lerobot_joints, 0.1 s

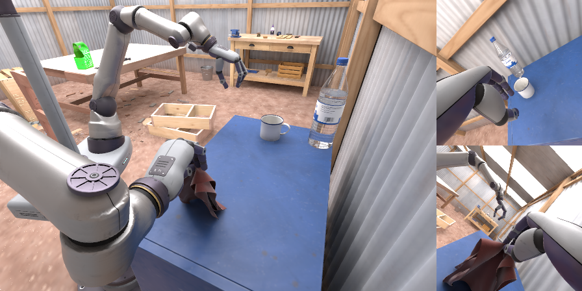R joints 23 37 54 63 95 -107, 550 -285 162, 25 68 -69, 9 69 71, 0, tips 18 50 134, 23 63 139, 5 60 138, -12 55 134. L joints -19 19 95 -48 31 38, 608 180 204, 17 -2 -98, -98 11 -17, 31, tips 17 -28 137, 25 -75 138, 6 -75 138, -14 -75 134. Camera 658 -655 463, -11 83 -54, 99 12 -2
{"right_j1.pos": 23.4, "right_j2.pos": 37.3, "right_j3.pos": 54.4, "right_j4.pos": 63.4, "right_j5.pos": 95.2, "right_j6.pos": -106.6, "right_grip.pos": 0, "right_thumb_x.pos": 17.7, "right_thumb_y.pos": 49.6, "right_thumb_z.pos": 134.3, "right_index_x.pos": 23.4, "right_index_y.pos": 62.9, "right_index_z.pos": 138.6, "right_middle_x.pos": 5.5, "right_middle_y.pos": 59.6, "right_middle_z.pos": 137.5, "right_ring_x.pos": -12.1, "right_ring_y.pos": 54.9, "right_ring_z.pos": 133.9, "left_j1.pos": -19.2, "left_j2.pos": 19.3, "left_j3.pos": 94.9, "left_j4.pos": -47.7, "left_j5.pos": 31.4, "left_j6.pos": 38.0, "left_grip.pos": 29, "left_thumb_x.pos": 16.7, "left_thumb_y.pos": -27.8, "left_thumb_z.pos": 136.6, "left_index_x.pos": 24.6, "left_index_y.pos": -74.9, "left_index_z.pos": 137.9, "left_middle_x.pos": 5.5, "left_middle_y.pos": -74.8, "left_middle_z.pos": 138.1, "left_ring_x.pos": -14.0, "left_ring_y.pos": -75.3, "left_ring_z.pos": 134.1}

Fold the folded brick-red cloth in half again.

{"right_j1.pos": 19.9, "right_j2.pos": 35.2, "right_j3.pos": 52.0, "right_j4.pos": 55.0, "right_j5.pos": 92.8, "right_j6.pos": -103.8, "right_grip.pos": 0, "right_thumb_x.pos": 20.9, "right_thumb_y.pos": 74.1, "right_thumb_z.pos": 122.0, "right_index_x.pos": 21.5, "right_index_y.pos": 42.3, "right_index_z.pos": 129.1, "right_middle_x.pos": 5.5, "right_middle_y.pos": 50.4, "right_middle_z.pos": 132.6, "right_ring_x.pos": -12.2, "right_ring_y.pos": 54.9, "right_ring_z.pos": 133.9, "left_j1.pos": -19.1, "left_j2.pos": 19.3, "left_j3.pos": 94.9, "left_j4.pos": -47.6, "left_j5.pos": 31.3, "left_j6.pos": 37.9, "left_grip.pos": 29, "left_thumb_x.pos": 16.8, "left_thumb_y.pos": -27.8, "left_thumb_z.pos": 136.5, "left_index_x.pos": 25.0, "left_index_y.pos": -75.6, "left_index_z.pos": 137.7, "left_middle_x.pos": 5.5, "left_middle_y.pos": -75.4, "left_middle_z.pos": 137.4, "left_ring_x.pos": -14.0, "left_ring_y.pos": -75.4, "left_ring_z.pos": 134.0}
